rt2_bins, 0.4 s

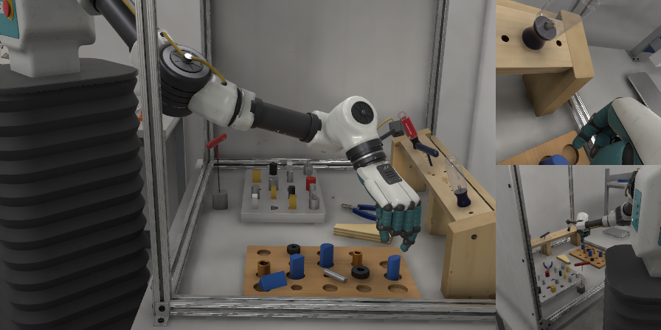R 276 -750 869, 0 0 -100, -7 -100 0, 15, tips 15 26 125, 16 68 126, 6 43 74, -10 40 66, -21 39 59. Base. Camera -505 -1292 1315, 60 73 -32, 77 -64 -1

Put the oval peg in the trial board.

0 127 128 116 128 128 130 215 128 128 128 128 128 128 128 128 128 128 128 128 128 128 128 128 128 128
